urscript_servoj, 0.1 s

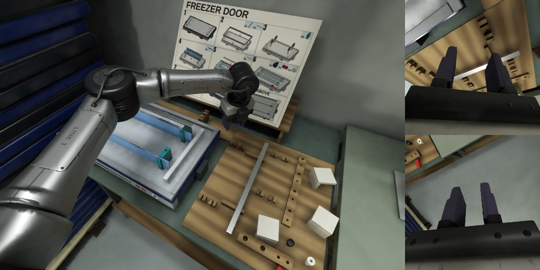R joints 122 77 -74 140 111 -105 66, 304 -321 383, 39 0 -92, -1 -100 0, 25. L joints 95 41 -99 76 -89 86 -80, 634 305 156, 3 6 -100, 91 -42 1, 44. Torso joints 301. Base. Head 44 48. Camera 217 54 621, 48 46 -74, 69 -72 0
servoj([2.1344, 1.3509, -1.2858, 2.4471, 1.9412, -1.8241, 1.1528]) # right
rq_move(186) # right
servoj([1.6530, 0.7087, -1.7220, 1.3234, -1.5533, 1.4977, -1.3940]) # left
rq_move(135) # left
set_torso([0.301])
set_base([0.000, 0.000, 0.0000])
set_head([0.7610, 0.8401])

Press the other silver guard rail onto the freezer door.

servoj([1.6459, 0.7261, -1.7332, 1.4764, -1.5987, 1.4743, -1.4024]) # left
set_head([0.7593, 0.8403])
